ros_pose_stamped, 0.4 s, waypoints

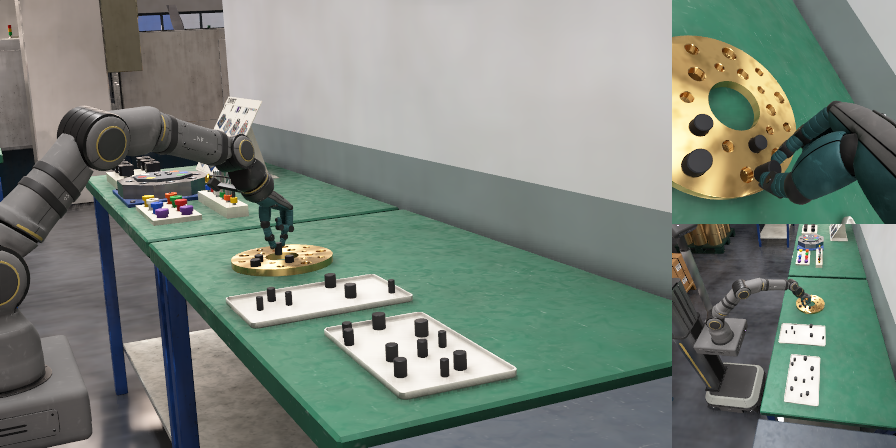R 596 270 66, 0 -1 -100, 92 39 -1, 5, tips 13 26 104, 13 49 105, 6 38 55. Base. Camera 71 -1336 441, 37 91 -20, 92 -38 -5
pose: {position: {x: 0.5958, y: 0.2705, z: 0.0655}, orientation: {x: 0.554, y: 0.832, z: -0.004, w: 0.000}}
gripper: {position: 0.0048}
thumb: {thumb_x: 0.0128, thumb_y: 0.0258, thumb_z: 0.1043}
index: {index_x: 0.0133, index_y: 0.0489, index_z: 0.1053}
middle: {middle_x: 0.0056, middle_y: 0.0375, middle_z: 0.0552}
base: {forward: 0.0000, left: 0.0000, turn_left: 0.000}

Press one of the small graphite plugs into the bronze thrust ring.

pose: {position: {x: 0.5972, y: 0.2732, z: 0.0559}, orientation: {x: 0.555, y: 0.832, z: -0.002, w: 0.001}}
gripper: {position: 0.0000}
thumb: {thumb_x: 0.0137, thumb_y: 0.0329, thumb_z: 0.1025}
index: {index_x: 0.0142, index_y: 0.0431, index_z: 0.1034}
middle: {middle_x: 0.0055, middle_y: 0.0369, middle_z: 0.0557}
base: {forward: 0.0000, left: 0.0001, turn_left: 0.000}
